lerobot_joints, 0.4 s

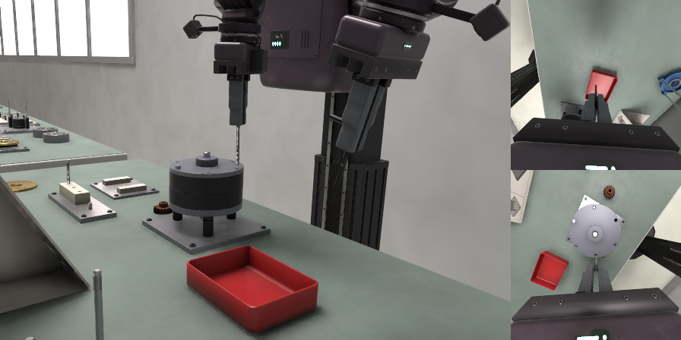R joints 122 -10 -108 92 -64 31 -109, 377 127 209, -1 0 -100, -84 -54 1, 9. L joints 142 70 -144 91 -80 29 24, 460 428 222, 4 -26 -97, 99 14 0, 5. Torso joints 779. Base. Camera 855 725 293, -64 -74 -22, -76 65 4
{"right_j1.pos": 121.9, "right_j2.pos": -9.9, "right_j3.pos": -108.1, "right_j4.pos": 91.9, "right_j5.pos": -64.5, "right_j6.pos": 30.8, "right_j7.pos": -108.7, "right_grip.pos": 8, "left_j1.pos": 142.2, "left_j2.pos": 70.1, "left_j3.pos": -143.6, "left_j4.pos": 90.8, "left_j5.pos": -80.2, "left_j6.pos": 29.3, "left_j7.pos": 24.1, "left_grip.pos": 4, "t1.pos": 779.3, "forward.pos": 0.0, "left.pos": 0.0, "turn_left.pos": 0.0}

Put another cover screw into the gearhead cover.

{"right_j1.pos": 121.4, "right_j2.pos": -10.2, "right_j3.pos": -108.5, "right_j4.pos": 91.8, "right_j5.pos": -64.1, "right_j6.pos": 30.3, "right_j7.pos": -108.6, "right_grip.pos": 0, "left_j1.pos": 142.2, "left_j2.pos": 70.1, "left_j3.pos": -143.6, "left_j4.pos": 90.8, "left_j5.pos": -80.3, "left_j6.pos": 29.3, "left_j7.pos": 24.1, "left_grip.pos": 0, "t1.pos": 779.3, "forward.pos": 0.0, "left.pos": 0.0, "turn_left.pos": 0.0}
